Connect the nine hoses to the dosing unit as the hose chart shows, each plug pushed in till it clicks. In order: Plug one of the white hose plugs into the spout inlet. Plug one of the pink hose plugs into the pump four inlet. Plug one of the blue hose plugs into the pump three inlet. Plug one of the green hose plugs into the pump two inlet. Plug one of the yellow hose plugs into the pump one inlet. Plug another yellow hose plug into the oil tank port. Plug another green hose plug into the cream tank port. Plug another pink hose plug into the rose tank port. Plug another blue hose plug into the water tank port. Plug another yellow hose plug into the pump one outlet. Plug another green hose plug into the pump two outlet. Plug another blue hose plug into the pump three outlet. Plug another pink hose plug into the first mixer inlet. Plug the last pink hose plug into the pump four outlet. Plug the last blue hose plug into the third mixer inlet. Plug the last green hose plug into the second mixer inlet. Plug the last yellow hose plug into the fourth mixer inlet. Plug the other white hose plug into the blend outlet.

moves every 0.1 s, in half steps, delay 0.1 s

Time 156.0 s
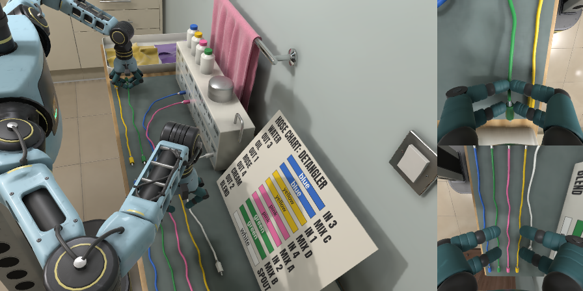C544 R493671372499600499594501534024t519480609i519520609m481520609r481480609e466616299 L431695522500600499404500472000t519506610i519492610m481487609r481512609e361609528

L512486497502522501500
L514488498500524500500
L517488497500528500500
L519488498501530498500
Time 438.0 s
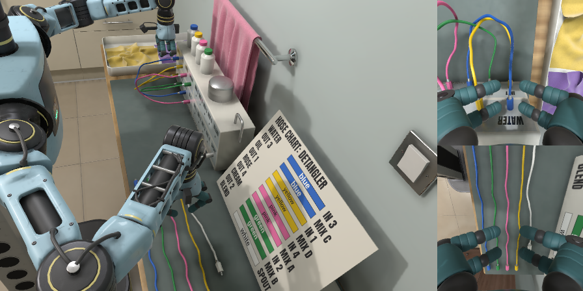C544 R495671369499600499594501534024t519480609i519520609m481520609r481480609e464616298 L466666539500600500470500595023t519519609i519480609m481480609r481520609e392628529

R516498481 L488474465498494499500
R519496478 L487474454498490499500
R520498476 L487476438500488500500e492492503
R522496477 L488476428500486500500e494486504
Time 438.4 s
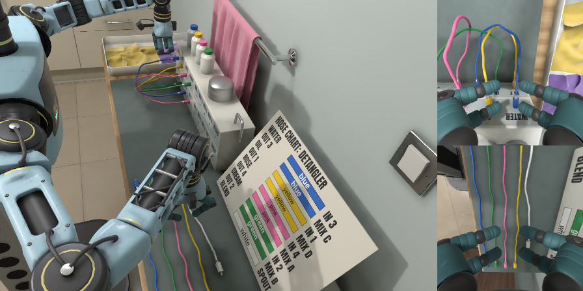C544 R498671366499600499594501534024t519480609i519520609m481520609r481480609e463616297 L464661534500600500467500594023t519519609i519480609m481480609r481520609e390627529

R523498475 L489478417500482500500
R525498475 L490482413498480499500
R525498472 L494486411498478499500e513492500
R524498474 L499490409497476501500
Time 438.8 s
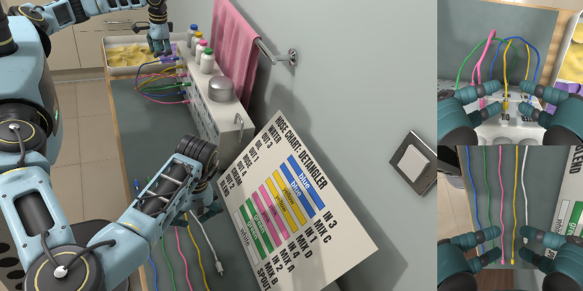C544 R502670362499600499594501534024t519480609i519520609m481520609r481480609e462615296 L462658521501600501458500591023t519519609i519480609m481480609r481520609e390625530

R524498474 L505494407497474501500e530488497
R525498475 L508498404497470501500e537490496
R527498471 L510500401498466499500e543486494
R527498471 L511502394498460499500
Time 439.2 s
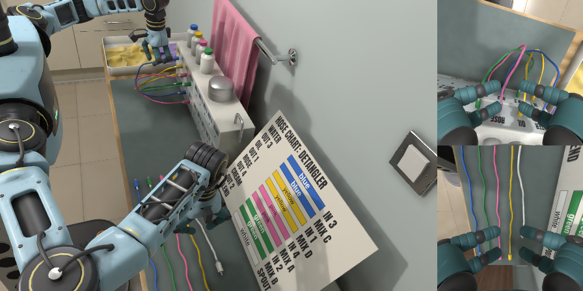C544 R507670357499600499594501534024t519480609i519520609m481520609r481480609e461615295 L462656505500600501445500583023t519519609i519480609m481480609r481520609e394623529

R527498471 L513504389498458499500e561490485
R526500473 L516508383497454501500
R525500476 L519508381498454499500e577484473
R522500477 L522508380498452499500
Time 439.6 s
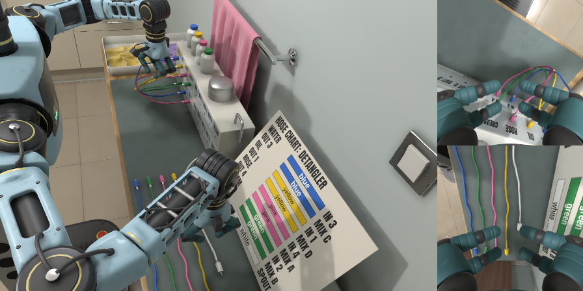C544 R512670352499600499594501534024t519480609i519520609m481520609r481480609e460615295 L465657487500600501426500568023t519519609i519480609m481480609r481520609e404622527

R518498482 L526508381498452499500e586480459
R514498485 L528508387498454499500e584480454
R509498491 L529510392498454499500
R504498495 L528514396498456499500
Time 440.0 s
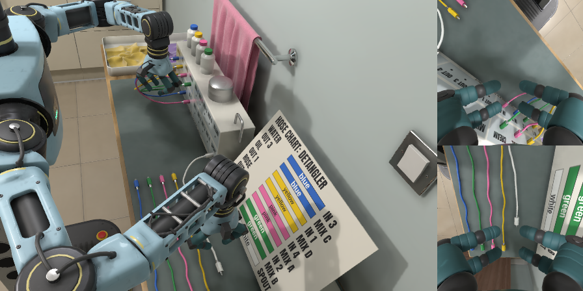C544 R515670349499600499594501534024t519480609i519520609m481520609r481480609e460615295 L469659467500600501410500544023t519519609i519480609m481480609r481520609e418620520

R499500497 L528522396498456499500
L529530394498456499500
R498498499 L526536395496456498500
L526540399496456498500e553516430
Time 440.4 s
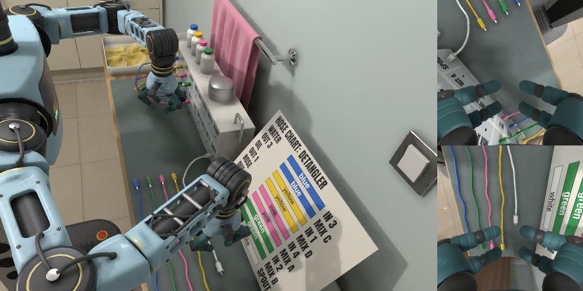C544 R516670348499600499594501534024t519480609i519520609m481520609r481480609e460614295 L474662448499600501402499520023t519519609i519480609m481480609r481520609e432621509

R500498500 L524542407496458498500
R498498499 L525542415497462496500
L525542421497468496500
L525542430497472496500
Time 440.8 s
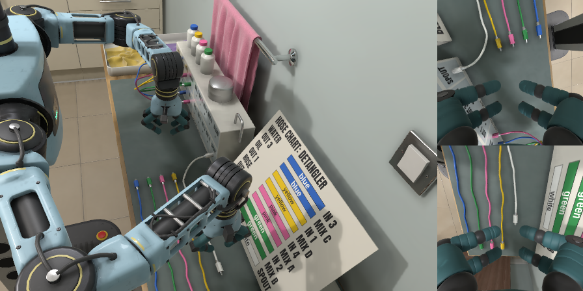C544 R516670348499600499594501534024t519480609i519520609m481520609r481480609e460614295 L478669432499600500400499495023t519519609i519480609m481480609r481520609e440623497

L523540438496476498500
L521540448496480498500
R497496501 L517538455497484496500
L515536460497486496500
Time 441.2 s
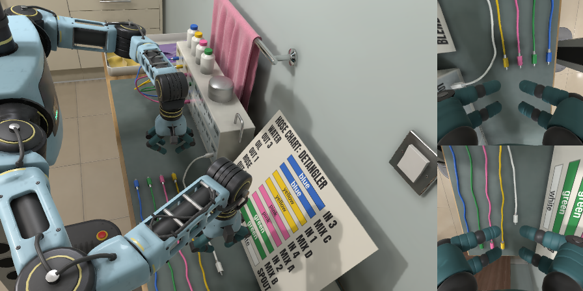C544 R516670348499600499594501534024t519480609i519520609m481520609r481480609e460614295 L483676420499600499402499480023t519519609i519480609m481480609r481520609e444627487

L510534465499490497500
L508532470499492497500
L505530476499494497500
L506528478498494499500
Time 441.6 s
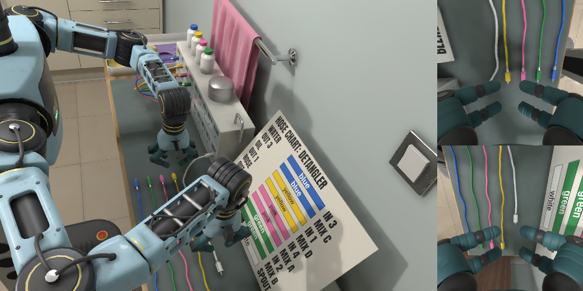C544 R516670348499600499594501534024t519480609i519520609m481520609r481480609e460614295 L485682414500600498404500473023t519519609i519480609m481480609r481520609e446630481

L505528480
L504526482498496499500
L502524486
L502524487499498497500
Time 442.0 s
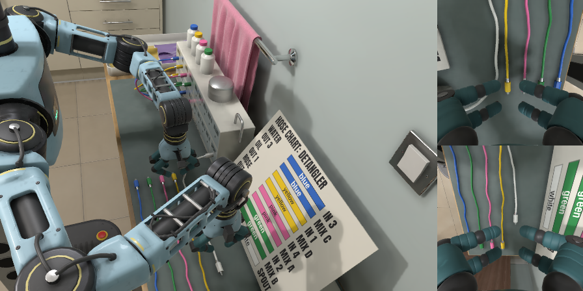C544 R516670348499600499594501534024t519480609i519520609m481520609r481480609e460614295 L486688410500600498405499470023t519519609i519480609m481480609r481520609e446632477

L500518491499498497500
L500510496
hold
hold
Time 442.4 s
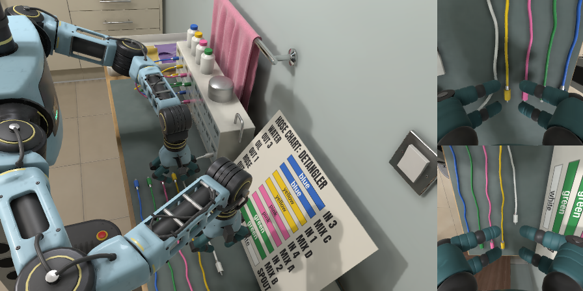C544 R516670348499600499594501534024t519480609i519520609m481520609r481480609e460614295 L487691408501600497405500469023t519519609i519480609m481480609r481520609e446633475

L497500501
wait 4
R496498503
L496498503
hold
hold
hold
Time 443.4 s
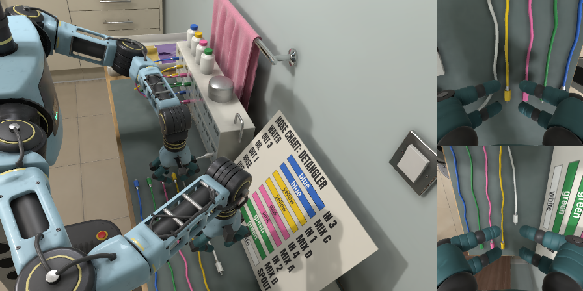C544 R516670348499600499594501534024t519480609i519520609m481520609r481480609e460614295 L487691408501600497405500469023t519519609i519480609m481480609r481520609e446634475

hold
L500504500
L500508500
L502512501
L501514503
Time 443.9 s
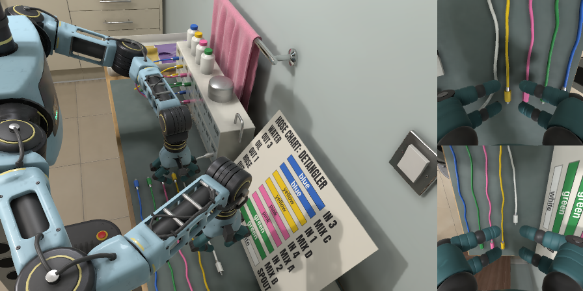C544 R516670348499600499594501534024t519480609i519520609m481520609r481480609e460614295 L487692408501600497405500469023t519519609i519480609m481480609r481520609e446634475

L501514503
L499514502
L499514502502500501500
L501514503
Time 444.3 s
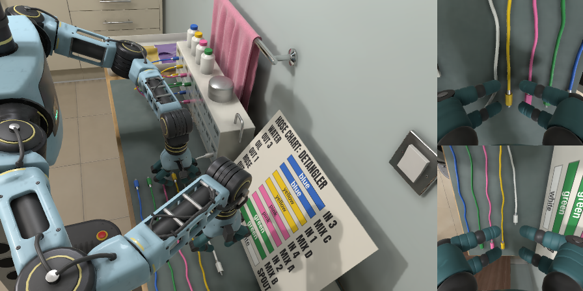C544 R516670348499600499594501534024t519480609i519520609m481520609r481480609e460614295 L488695408501600497405500469023t519519609i519480609m481480609r481520609e446635474

L502512501
L500512500
L499512502
L496514503
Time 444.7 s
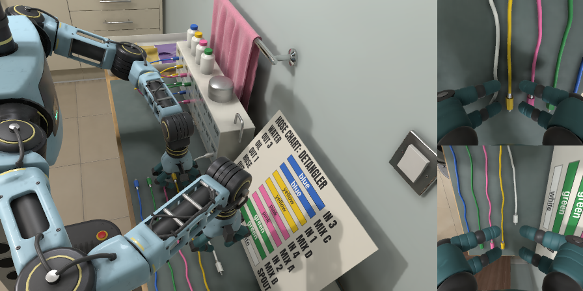C544 R516670348499600499594501534024t519480609i519520609m481520609r481480609e460614295 L488697408501600498405500469023t519519609i519480609m481480609r481520609e445636473

L496514503
L497512501
L499512502
L497510501
